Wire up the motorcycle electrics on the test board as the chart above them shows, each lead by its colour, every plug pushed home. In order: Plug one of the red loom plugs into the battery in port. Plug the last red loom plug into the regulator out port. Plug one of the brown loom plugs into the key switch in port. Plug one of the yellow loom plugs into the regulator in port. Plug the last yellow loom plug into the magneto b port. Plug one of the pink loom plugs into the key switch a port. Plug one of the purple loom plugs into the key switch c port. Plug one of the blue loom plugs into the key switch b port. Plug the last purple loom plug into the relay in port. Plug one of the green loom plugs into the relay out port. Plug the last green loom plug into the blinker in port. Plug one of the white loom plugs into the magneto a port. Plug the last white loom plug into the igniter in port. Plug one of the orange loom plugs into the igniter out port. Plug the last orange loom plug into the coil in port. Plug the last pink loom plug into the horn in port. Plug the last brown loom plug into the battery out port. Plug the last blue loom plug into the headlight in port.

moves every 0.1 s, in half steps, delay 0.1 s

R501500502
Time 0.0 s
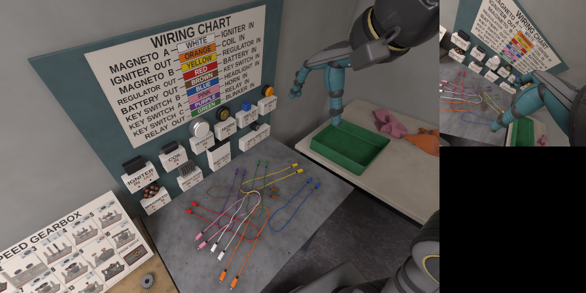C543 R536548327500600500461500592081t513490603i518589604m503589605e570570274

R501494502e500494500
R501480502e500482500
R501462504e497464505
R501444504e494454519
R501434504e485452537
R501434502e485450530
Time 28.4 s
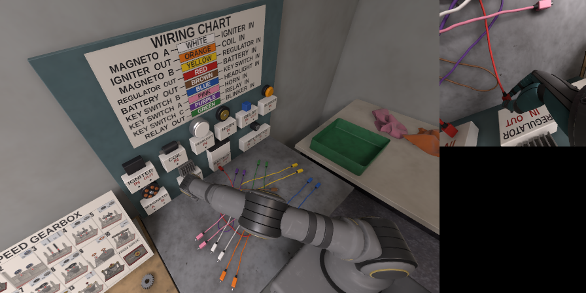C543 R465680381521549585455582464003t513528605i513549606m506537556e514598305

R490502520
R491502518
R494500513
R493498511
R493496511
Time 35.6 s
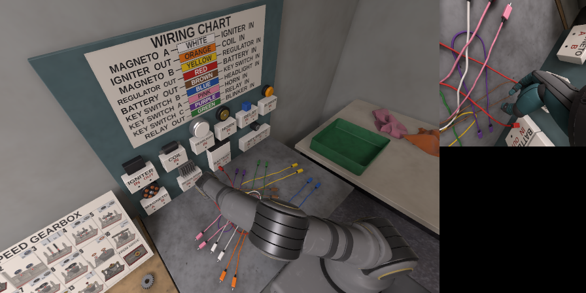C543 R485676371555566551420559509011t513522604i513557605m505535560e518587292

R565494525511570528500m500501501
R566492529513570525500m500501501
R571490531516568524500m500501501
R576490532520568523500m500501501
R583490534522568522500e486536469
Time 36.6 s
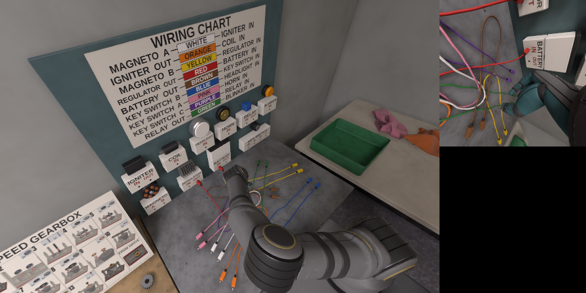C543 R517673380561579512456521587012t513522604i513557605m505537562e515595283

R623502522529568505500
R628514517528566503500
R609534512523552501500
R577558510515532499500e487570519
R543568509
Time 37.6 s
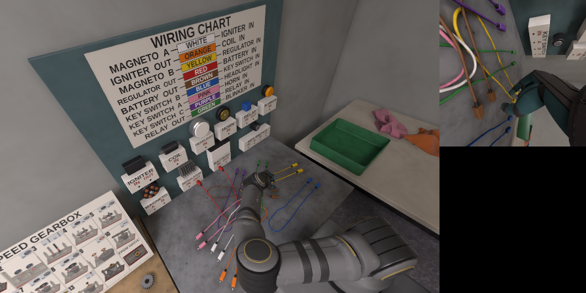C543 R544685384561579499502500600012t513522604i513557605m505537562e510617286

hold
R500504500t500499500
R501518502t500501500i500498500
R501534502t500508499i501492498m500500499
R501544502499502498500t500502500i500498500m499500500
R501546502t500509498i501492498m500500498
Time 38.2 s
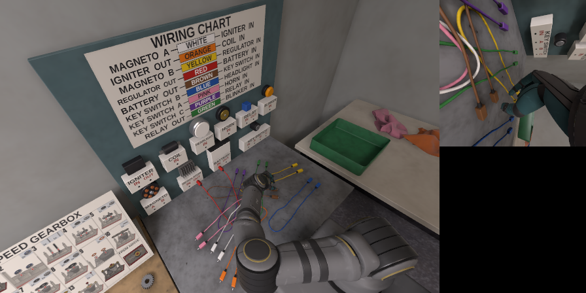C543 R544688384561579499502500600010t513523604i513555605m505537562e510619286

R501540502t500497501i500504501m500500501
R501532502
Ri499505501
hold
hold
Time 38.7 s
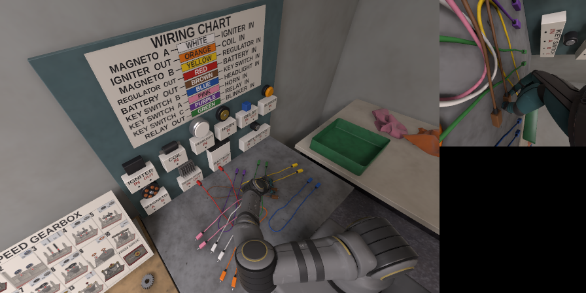C543 R544695384562579498503500600009t513524604i513555605m505537562e510624288

Rt500499500
hold
hold
Rt500505500i500496500
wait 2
Rt500504500i500496500
Rt500501500i500499500
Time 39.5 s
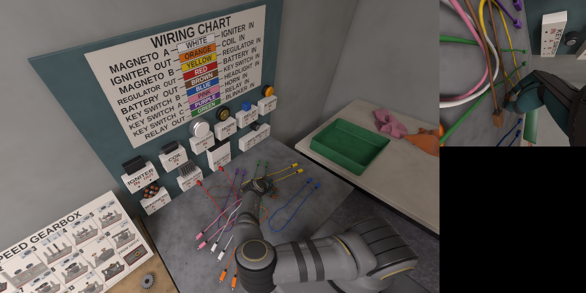C543 R544696384562579498503500600004t513527604i513552605m505537563e510624288

Rt501510497i502491497m500500498
Rt502517493i503484493m500500497
Rt502520491i503481491
Rt502520492i503481492m500500497
R500502500t503521491i502480491m500500497
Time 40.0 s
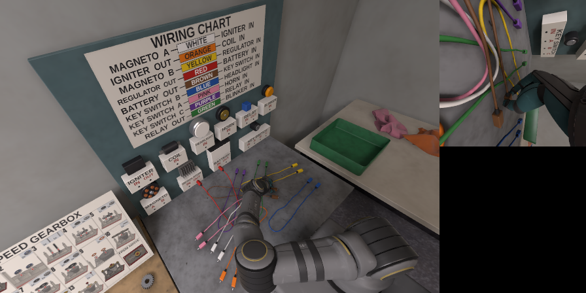C543 R544695384562579498503500600001t513530604i515550605m505537560e510624288

R500500500t505523490i498478489
R503482501t508525488i501476487m500500497
R501456502500498500500t509526488
R499432504498496501500m500500498e499456492
R493422511494486500500m500500498
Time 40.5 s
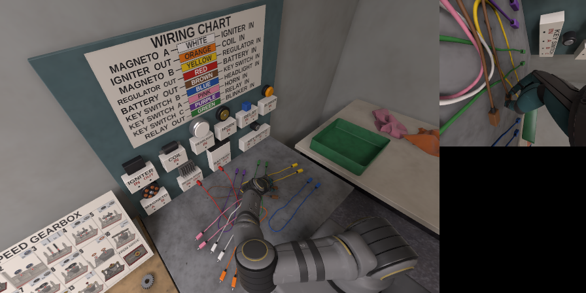C543 R544693384562579498502500600000t510530604i514549605m505537556e510622287

R482430521485468499500
R473444528478450497500i504476488m500500498
R469460533475436494500
R471470533473432490500
R475480533475430487500t504525488i504477489m500501499
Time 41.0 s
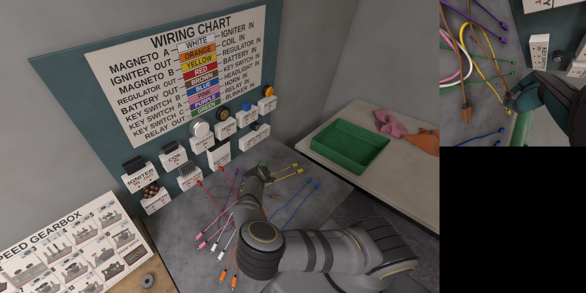C543 R541680388562578505479511597000t514530604i513549605m505537554e511603291

R479486532474430485500
R485490530476430485500t502523489i504478489
R489492529477430482500
R492494528479428482500
R496496527482428478500
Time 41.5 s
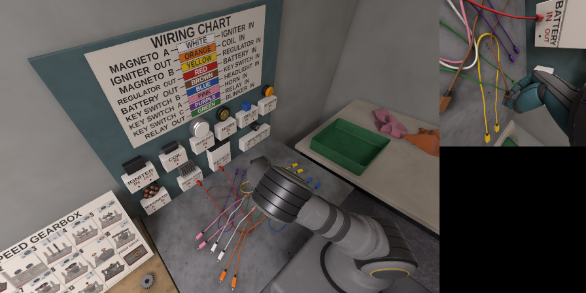C543 R537677394564574522439531573001t515531604i514550605m505538553e523581308

R499498528484428478500
R503500528487430475500
R506500532489430474500
R509500533491430473500
R508500537495430472500
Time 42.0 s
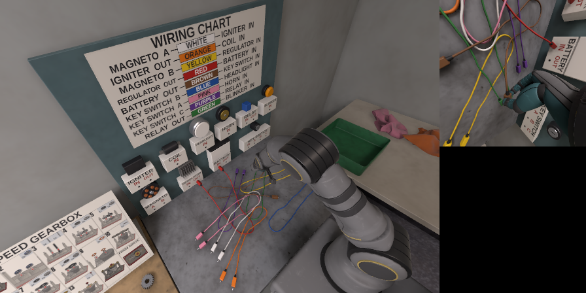C543 R537677400559567545419549533001t515531604i514550605m505538553e538573322

R509500541497430472500
R507498546501430470500
R506498551503430472500
R501498554506430473500
R495500561508430474500
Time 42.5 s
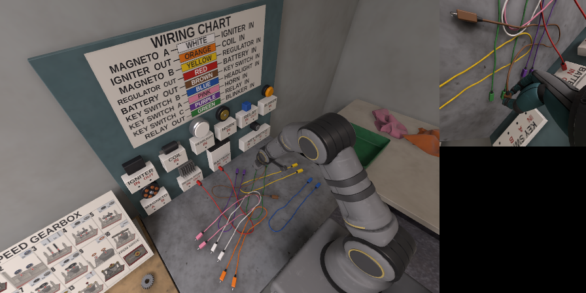C543 R538677409544557570425566492001t515531604i514550605m505538553e550572332

R487502568511432475500
R476508569513436477500t501522490i504477489
R468512568515444480500
R463516561512456485500
R464520550
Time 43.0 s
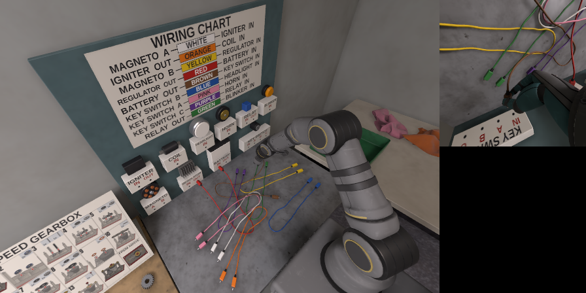C543 R534677423516546587448579468001t515531604i513550605m505538553e559577342

R472518537503488497500
R482512521
Rt500521490
hold
R500500500
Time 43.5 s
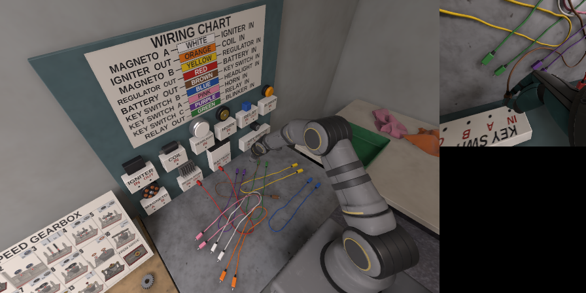C543 R528680431508543590455582465001t515531604i513550605m505538553e559584347

hold
Rt500523490
R501500502i505476488
R495500510494494496500e504512505
R491498518489490491500e509522514
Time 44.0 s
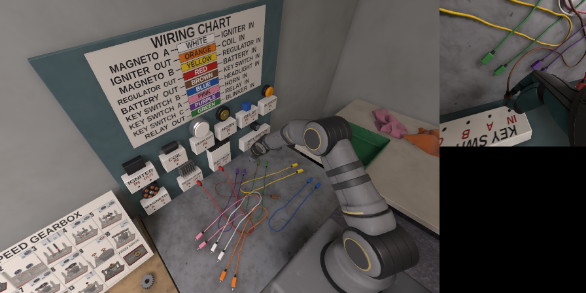C543 R528680431508543590455582465001t514530604i513550605m505538553e559584347

R487498519
R489498516
R491500511497498499500
R493500511t501522490i505477489
R493498511
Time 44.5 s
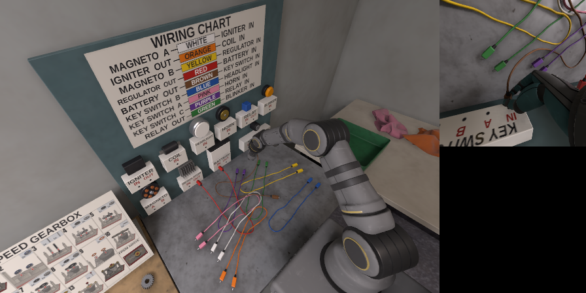C543 R526681434505547588460581458001t514530604i513550605m505538553e560588349

R494496513
R492496515
R491494518
R487494519
R487496519t499522490i505476488
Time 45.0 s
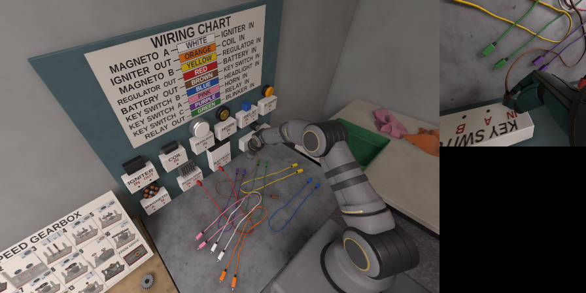C543 R526680435505548588460581458001t515531604i513550605m505538553e559589350

R487496519
hold
hold
hold
R496498508t499518493i504480492
R500498500t499506498i501493498
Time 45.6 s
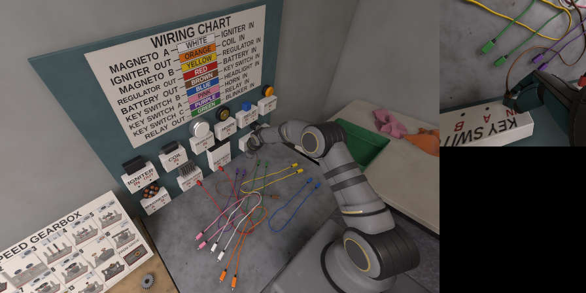C543 R525680436506548587460581458000t515531604i513550605m505538553e559590350

R502494487t500499500i500501500
R504486473t500499500i500501500
R513476451497508503500t500498500i500501500
R529468434494520506500t500498500i500501500
R553464432490536514500t500494500i500504499m500500501
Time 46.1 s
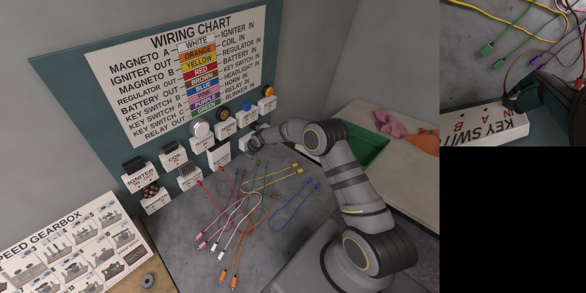C543 R525678433505548588459581458004t515529604i513553605m505538553e559586348

R573462442488550521500t499494500i500503500m500501503
R586464461485560526500i500503500m500499504
R589468477487566530500t499497500m500499506
R586470493487568532500m500499504
R582472505492568532500m500500502
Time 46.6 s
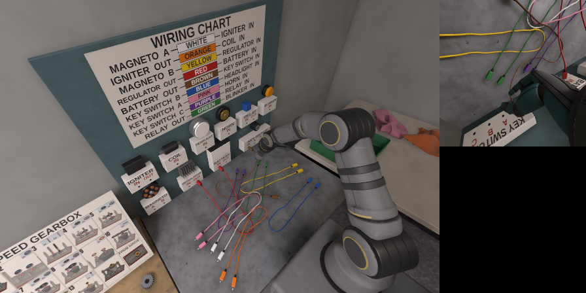C543 R539671421526556579437571470011t514523604i513556605m506537557e565574340

R578472512494568534500m500500502
R573474518498568532500
R574474520501568534500
R576474519504568532500m500500502
R578478514508566531500
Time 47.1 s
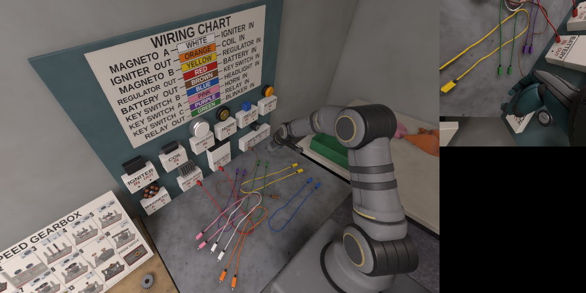C543 R555666422544567559415553504012t514522604i513557605m506537560e571570337

R578482506512566530500
R568492490514568529500m500500501
R556500477518568528500
R542508467520568527500
R534514461523568524500
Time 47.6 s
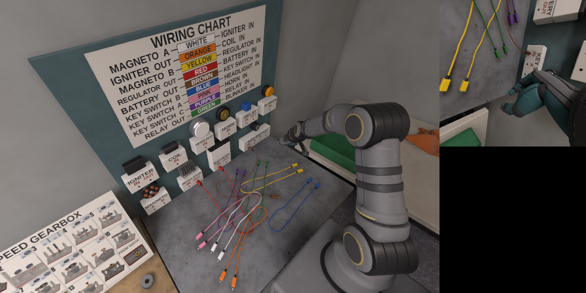C543 R570664422553574542418532547012t514522604i513557605m506537562e573567334

R532522458525568523500e461494483
R534530455526568521500e464500493
R537544454527566517500e472512509
R540560455525560513500
R529576465519544506500
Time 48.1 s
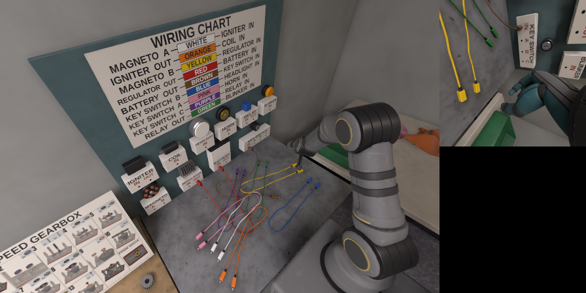C543 R577669413557577528446509584012t514522604i513557605m506537562e566566331

R517584475
R504578488504510501500
R501562496
R499538498
hold
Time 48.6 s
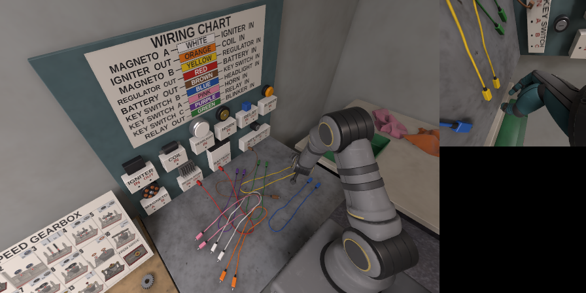C543 R581684408560577523464500593012t514522604i513557605m506537562e563575340

hold
hold
hold
hold
R501516502t499501500i500499500
R501534502499502498500t499504500i500496499
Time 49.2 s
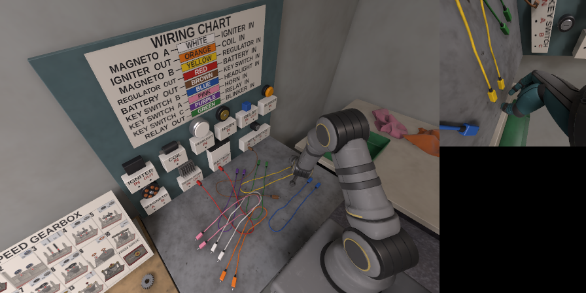C543 R581686408560577523463500593012t514522604i513557605m506537562e563576342

R501546502t499501500i499499500
R501546502t500504499i500495499
R500538500502500499500t500499501i500501501
R500530500
Rt500498501
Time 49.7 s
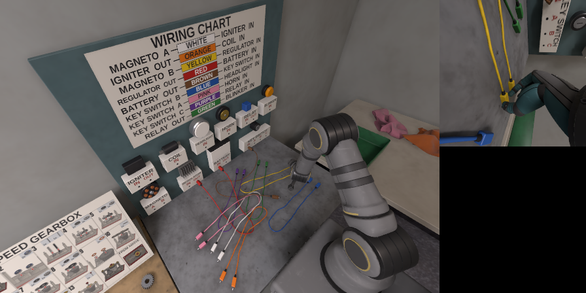C543 R581694408560576523464500593008t513525604i513554605m506537562e562582346

hold
hold
Ri500501500
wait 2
Rt500506500i500495500
hold
Ri500494500
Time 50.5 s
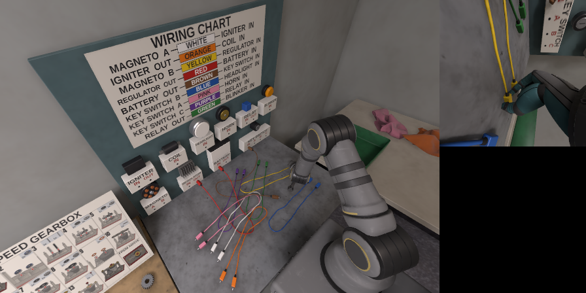C543 R581696408560576523464500593008t512525605i513554606m506537562e561584347

Rt501506498i501493498
R502490499t502515495i503483494m500500498
R503472501t503522491i505477490m500500497
R512442504t502519493i503481492
R529416511t501513495i502487495m500500497
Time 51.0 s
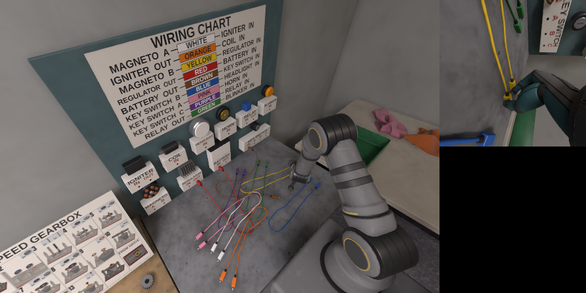C543 R581693408560576523464500593001t513530604i513549605m506537560e562583347

R557396519t501510497i501491497
R589382527t502509497m500500497
R615376536498498501500i501491497e575434441
R633374540500494500500t502509497m500500497
R636382541500486500500t502511496i502489496
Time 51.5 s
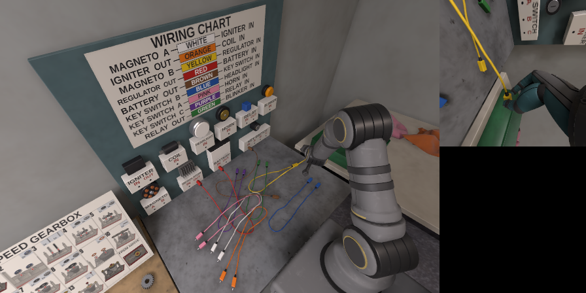C543 R595672413560577524463500593002t512529604i513550605m506537556e569570337

R630392537500482500500t502513496i502488496m500500498
R618406531500478500500t502515495i502486495m500500498
R604420527500478500500t502517493i503483493m500501498
R592428524499478498500t502519493i503481492
R583430523500478500500
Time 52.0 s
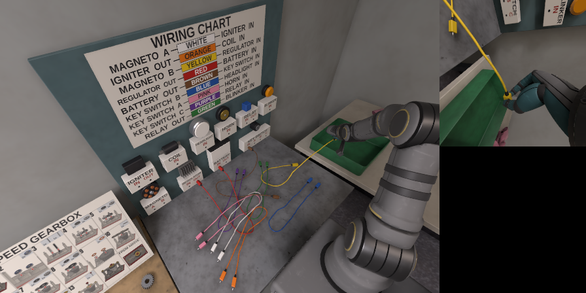C543 R619653420556577531451500587001t513530604i514550606m506538553e590564326

R571416517502476499500t502517493
R552392506503472501500t506515494e629546413
R506380485504464501500t506512496i491488495
R439392461504456501500t507509497i491490495
R377418442503450501500i492489495
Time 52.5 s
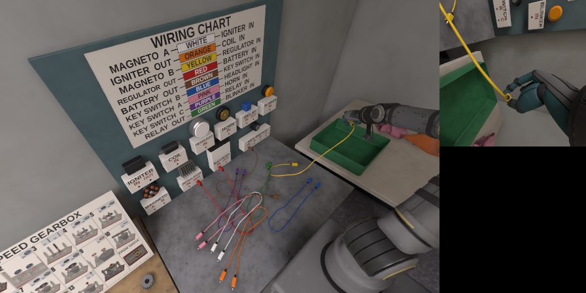C543 R628635421549577541436500577000t506535602i521548606m506538553e615571312

R340442429502446499500t508508498i498487495
R324456426500444500500t507507498i500488496
R321462424500440500500t504508498i501489496
R319464423499438503500t502508498i501490497
R319466423499438503500t500508498
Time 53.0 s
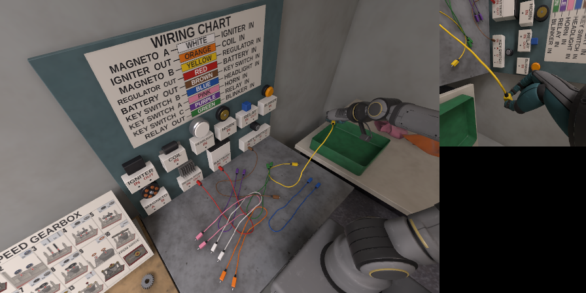C543 R597623408532576557412500548002t509530604i514550606m506538553e619570296

R317468424499438503500
R317470426498438501500t501508498i500491497
R317482426498438501500t502507498i500493498m500500501
R315500426498438501500t503506499i500494498m500499502
R317524430499440503500t504505499i501495499m500499503
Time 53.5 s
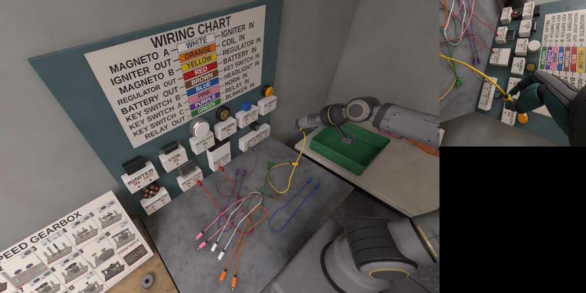C543 R561616394507576565400501509002t507529604i513549606m506538553e622574295

R320550433499440503500t504504499i501496498m500499503
R326574438497442503500t504504499i501496499m500500503
R333596441497444503500t503503499i500497499m500500503
R340610443496448501500t501506499i500494499
R343618447498452501500t499511497i501490497
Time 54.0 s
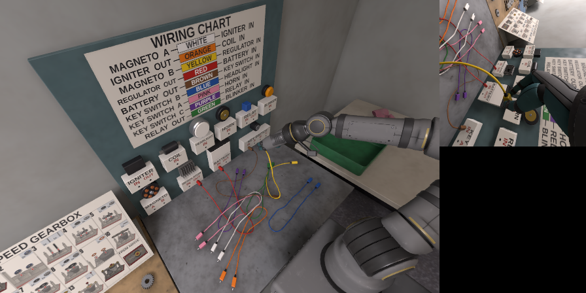C543 R526628382481576562405500470003t511528605i514550606m506537558e620576312

R345620446498454501500m500500498
R345622446498458501500t501509498
R345622446498464501500t502506499i501493498
R345624446500470500500t504505499i501494498
R345624452500478500500t504504499i501495499m500500501
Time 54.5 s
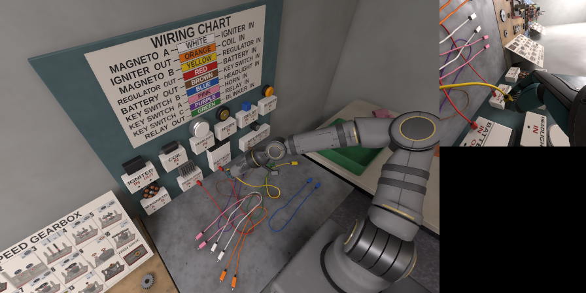C543 R495651373464577553417500444002t508529605i513549606m506537556e603581339

R346622460i501496499
R355614481t503504499i500497499m499500502
R368600503m499500503
R392582525
R420562537t502503499m500500502
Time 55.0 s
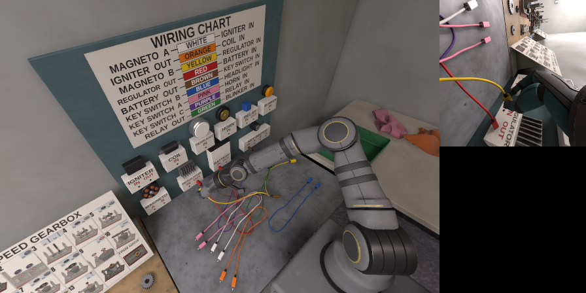C543 R466673369460577550421500438003t510528605i513550606m505537559e571591352

R448542534
R473524521t502504499
Rt501507498i501494498
Rt500509498i501492498m500500498
Rt500507498i501494498
